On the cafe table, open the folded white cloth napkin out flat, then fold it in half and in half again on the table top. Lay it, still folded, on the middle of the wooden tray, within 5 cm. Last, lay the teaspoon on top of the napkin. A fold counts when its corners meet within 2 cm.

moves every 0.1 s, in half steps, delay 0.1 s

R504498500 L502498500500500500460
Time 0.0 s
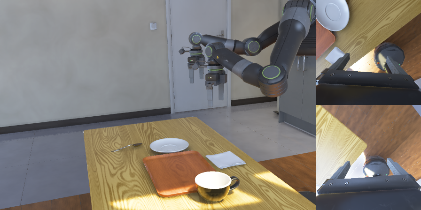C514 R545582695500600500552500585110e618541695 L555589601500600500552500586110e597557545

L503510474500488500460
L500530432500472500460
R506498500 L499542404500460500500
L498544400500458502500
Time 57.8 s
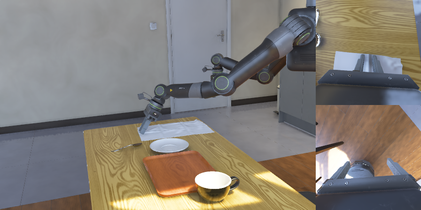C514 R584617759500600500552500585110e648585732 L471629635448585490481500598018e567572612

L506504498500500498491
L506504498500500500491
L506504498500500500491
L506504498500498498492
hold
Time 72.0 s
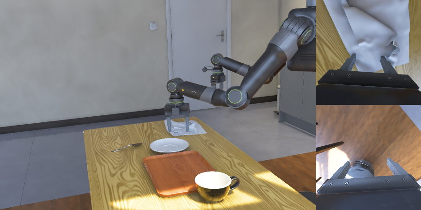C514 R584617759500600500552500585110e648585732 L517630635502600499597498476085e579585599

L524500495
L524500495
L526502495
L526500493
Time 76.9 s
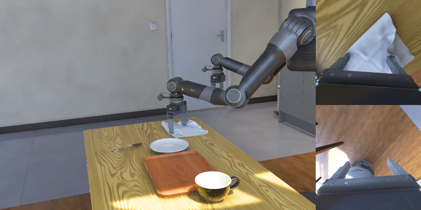C514 R584617759500600500552500585110e648585732 L516630642501600502556498583110e578584604

L517498519
L515498517
L509498512
L504492504502502500500
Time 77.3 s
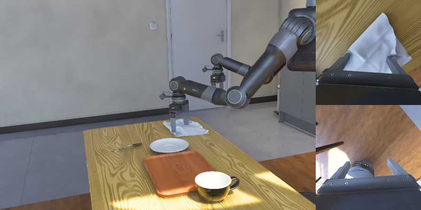C514 R584617759500600500552500585110e648585732 L519630646501600502556498583110e580586607

L504460502502512504500
L508428506504522508490
L525430525504526508460
L540452538502526508460
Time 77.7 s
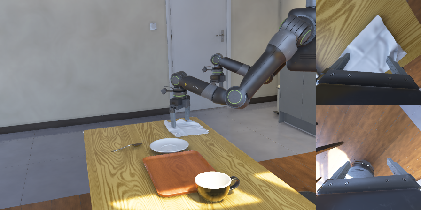C514 R584617759500600500552500585110e648585732 L520620648498600504565498576110e580586606

L530476528500516504460
L513492511500504500460
L502498502502500500460
L502498498500500500460
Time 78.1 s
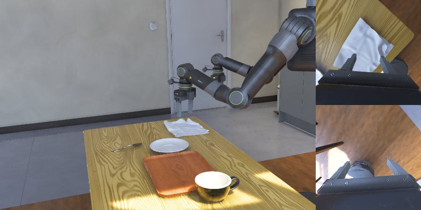C514 R584618759500600500552500585110e648585732 L525615653495600505572500569056e582587609

L502498498500500500460
hold
hold
hold
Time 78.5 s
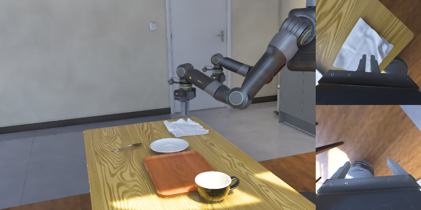C514 R584617759500600500552500585110e648585732 L525615653495600505572499569007e582587609

L481528519496496494500
L464554534491494488500
L475552525493496490500
L494538506
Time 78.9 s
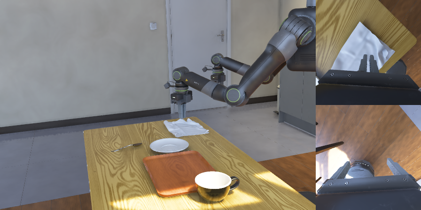C514 R584618759500600500552500585110e648585732 L520623657501600502570498571007e578583616

L504530498
L504526498500500502526
L502516500
L502506500
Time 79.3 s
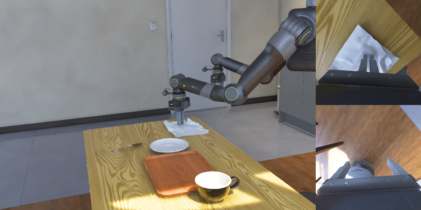C514 R584617759500600500552500585110e648585732 L520629657502600501570498572007e580584616

hold
hold
hold
L502502498500500500526
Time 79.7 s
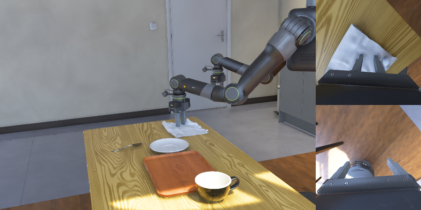C514 R584618759500600500552500585110e648585732 L520630658501600501570498572033e580584617

L508502504
L515502511500500500538
L519500515
L519500515500500498538
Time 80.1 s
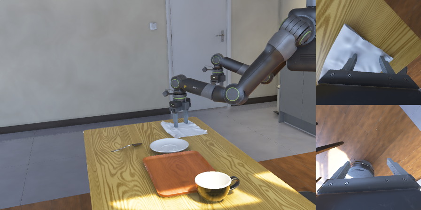C514 R584617759500600500552500585110e648585732 L521630659501600501570499572072e581585617

L519500513
L519500513
L519502515
L519500517
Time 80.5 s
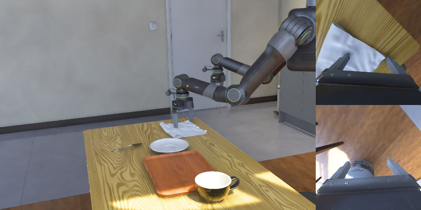C514 R584617759500600500552500585110e648585732 L525630663501600501570499572110e584586620

L519500517
L517500515
L513500509
L506494502502494500500
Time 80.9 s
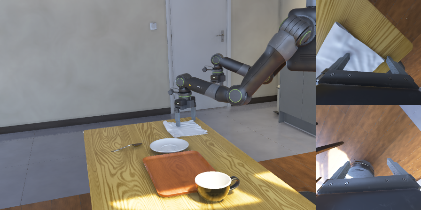C514 R584617759500600500552500585110e648585732 L528630666501600501570499572110e586587622

L504462496502472506500
L501430486501448512460
L500430462503436514460
L496448436505434514460
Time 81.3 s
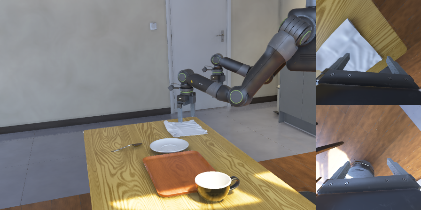C514 R584618759500600500552500585110e648585732 L528620664495600501548501588110e587589619

L495466418507434512500
L493478412509436512500
L495482412509436514460
R502498500 L495484420509440514460
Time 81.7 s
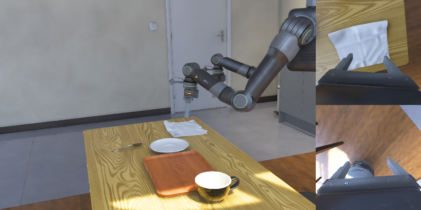C514 R584617759500600500552500585110e648585732 L527613646484599502499498600077e587592602

L497490450506464508464
L501496484502488502500
hold
hold
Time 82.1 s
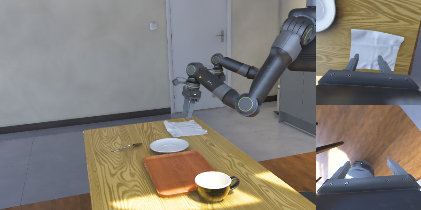C514 R584617759500600500552500585110e648585732 L526612637479598501476494597042e588592595

hold
hold
L495514478500502492500
L490532457499504484500
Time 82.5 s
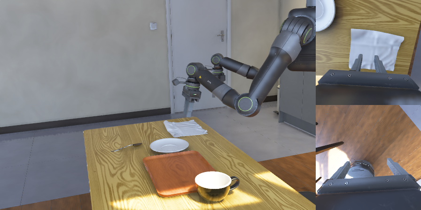C514 R584617759500600500552500585110e648585732 L526612637479598501477494597034e588592595

L487538449499504482500
L487538451501504482500
L489536453501504484500
L491534454499506484500
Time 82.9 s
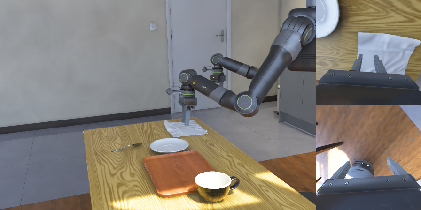C514 R584617759500600500552500585110e648585732 L523621626494600501479497598034e584587585

L494530472499504490500
L499524490
L504522500
L504520502
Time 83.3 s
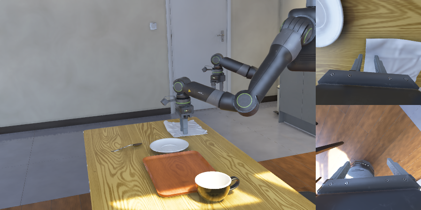C514 R584617759500600500552500585110e648585732 L521628621500600501481499598034e584587583

L502512500
hold
L502500500
L502500500500500500466
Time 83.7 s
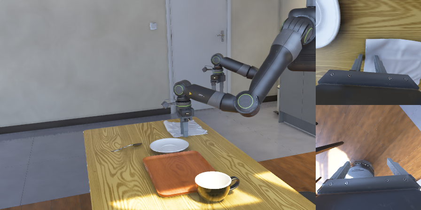C514 R584617759500600500552500585110e648585732 L521630621500600502482498598034e584587584

hold
hold
hold
hold
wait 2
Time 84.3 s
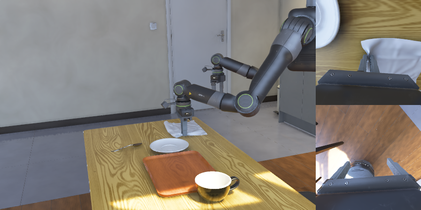C514 R584617759500600500552500585110e648585732 L521629621499600502482498598005e584587584

hold
L504504498
L502492506
L499476514498498498500
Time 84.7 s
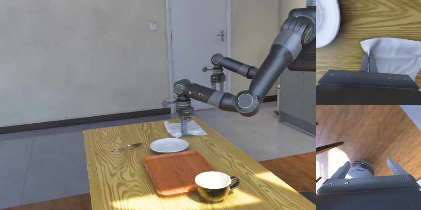C514 R584617759500600500552500585110e648585732 L521629622500600502481498598003e584587584

L497464520496500500500
L499460520
L503474512
hold
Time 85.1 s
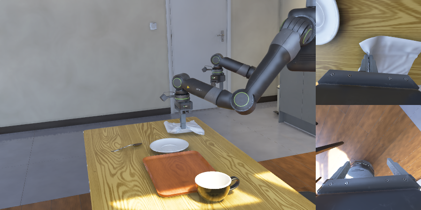C514 R584617759500600500552500585110e648585732 L521622625500600500482500598003e581586587

hold
hold
L497474522498498504500
L493452546495498510500
L491454561491498511500
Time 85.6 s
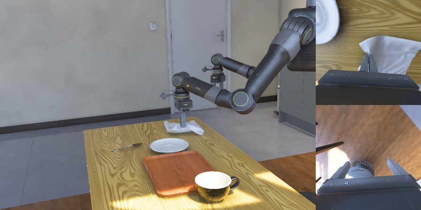C514 R584617759500600500552500585110e648585732 L520618629497600499481501598003e579585592

L490470565488500507500
L488492567484500499500
L488512567482498495500
L490530563481498491500
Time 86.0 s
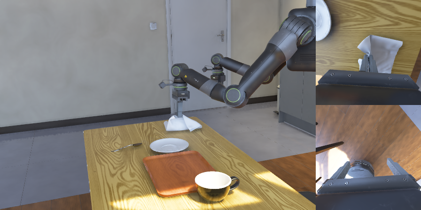C514 R584617759500600500552500585110e648585732 L517614643496599488480511597003e576582612

L491542557481500489500
L493544548481500489500
L494542542483500491500
L498530530488500495500
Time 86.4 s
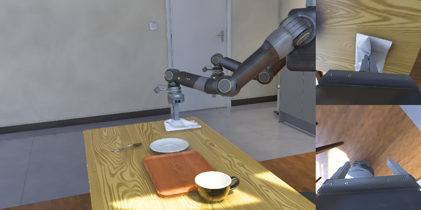C514 R584617759500600500552500585110e648585732 L514624655505596474481527594003e572571630

L503512512
L502502500500500500500
hold
hold
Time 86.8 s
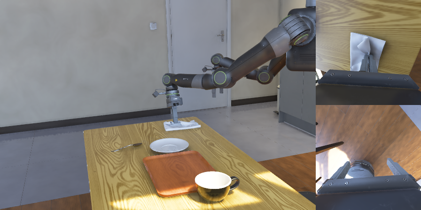C514 R584617759500600500552500585110e648585732 L514627658506595470482531593003e571568634

L504496498
hold
hold
hold
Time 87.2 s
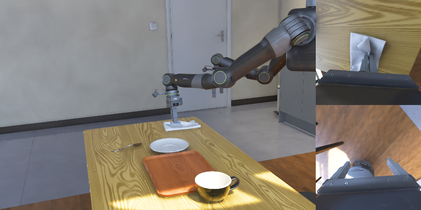C514 R584617759500600500552500585110e648585732 L514627658507595470482531593003e571568634

hold
L504498498
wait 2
L506496498500500500522
hold
L504498498
hold
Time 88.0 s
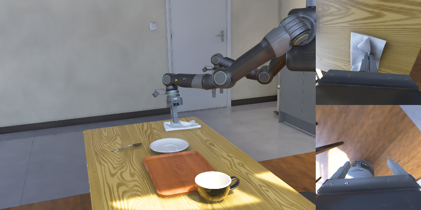C514 R584617759500600500552500585110e648585732 L514627658507595470482531593008e571568633

hold
hold
L502494500
L502474506
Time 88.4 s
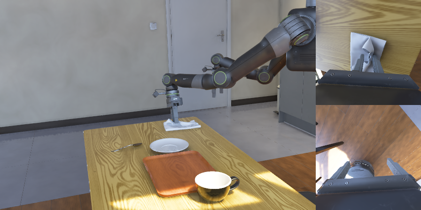C514 R584617759500600500552500585110e648585732 L514627658507595470482531593025e571568633

L503452510502502500484
L510456501510512501500
L521474487518524503500
L531484478524534505500
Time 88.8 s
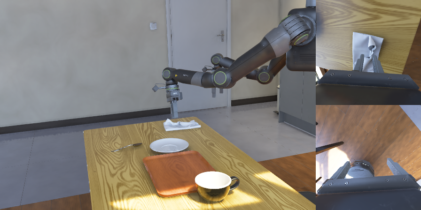C514 R584618760500600500552500585110e648585732 L515619659504597475488526596024e574574629

L533482476526540507500
L535482474527542511500
L535482474527542513500
L531486480521534511500
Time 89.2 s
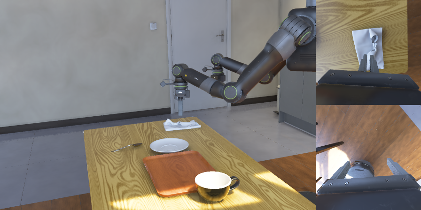C514 R584617759500600500552500585110e648585732 L522615654492600495516506598008e582587613

L515492489508518506500
L506498498502504500500
hold
hold
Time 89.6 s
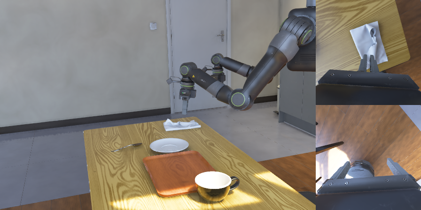C514 R584617759500600500552500585110e648585732 L524614652488599503528500596008e584589609

hold
L486532473497516486500
L473564451497530476500
L482560463497522482500
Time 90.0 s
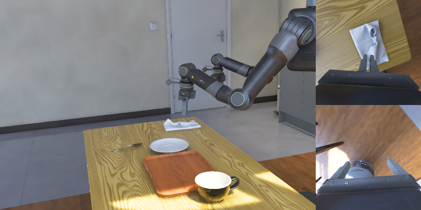C514 R584617759500600500552500585110e648585732 L523617650493600503532500595008e583588608

L497540488
L504528500
L504526500500500500526
L502516500
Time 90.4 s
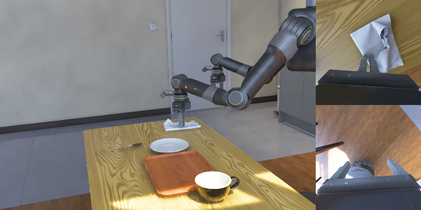C514 R584617759500600500552500585110e648585732 L521629645501600502541498591008e581587605

hold
L502502500
hold
hold
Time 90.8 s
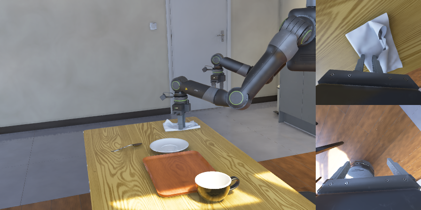C514 R584617759500600500552500585110e648585732 L520630646501600502542498591034e581587606

L504502500500498500525
L508502508
L511502515500500500537
L513502519
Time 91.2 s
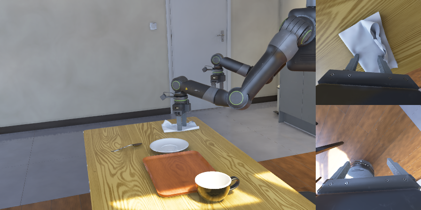C514 R584617759500600500552500585110e648585732 L521630647501600502541498591065e582587607

L513502519500500500538
L511502519
L511500519
L513500519
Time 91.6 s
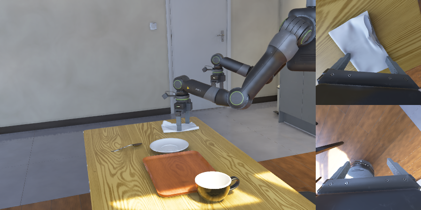C514 R584617759500600500552500585110e648585732 L523630651500600501541499591110e583588610

L513500521
L513500521
L511500521
L509500514
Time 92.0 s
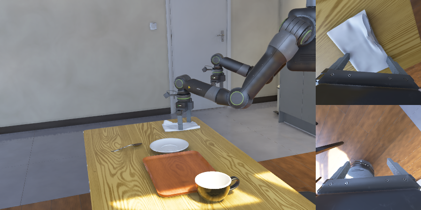C514 R584617759500600500552500585110e648585732 L525630655500600501541499591110e584588613

L504496506502498500500
L504472500502484504500
L500444498500472508490
L490436493500466508460
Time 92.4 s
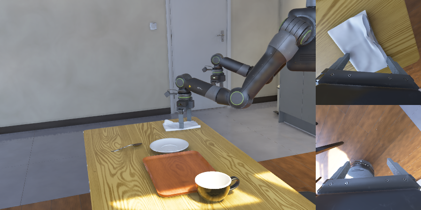C514 R584618759500600500552500585110e648585732 L526627657499600502536499593110e585588614

L477442487500464508460
L463460478501466510460
L454474473501468510460
L469488482500480506460
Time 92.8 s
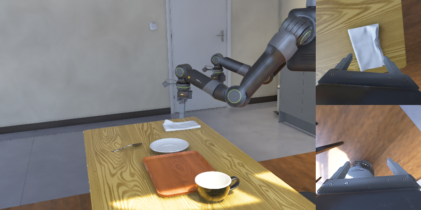C514 R584617759500600500552500585110e648585732 L519615653491600500508500600079e579584611

L492496492500494502460
L502496500500500500460
L504496500500502500460
L502498500500502500460
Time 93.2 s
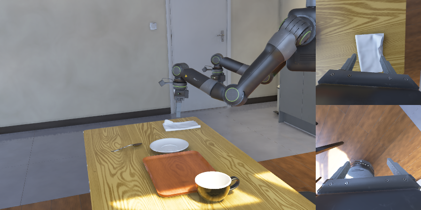C514 R584617759500600500552500585110e648585732 L516614652490599500502500600070e578584611

L502500500500500500500
hold
L502498500500500500460
L502498500500500500466
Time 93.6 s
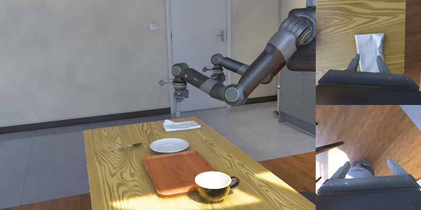C514 R584617759500600500552500585110e648585732 L516614652490599500502500600036e578584611

hold
hold
hold
hold
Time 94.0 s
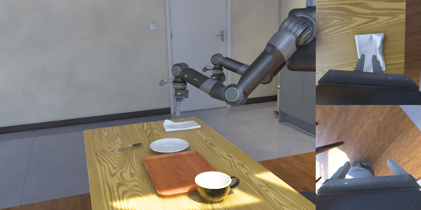C514 R584617759500600500552500585110e648585732 L516614652490599500502500600015e578584611

hold
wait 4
L498510494504470498500
L495522488506440494500
L493524486506430492500
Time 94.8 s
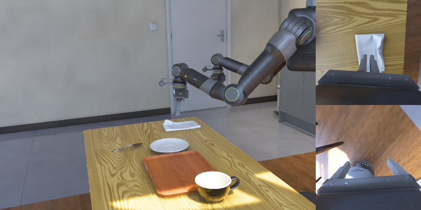C514 R584617759500600500552500585110e648585732 L516615651491600500493499600008e578584611

L493522486506430494500
L493524486504430494500
L495524486504434492500
L498524492502458496500
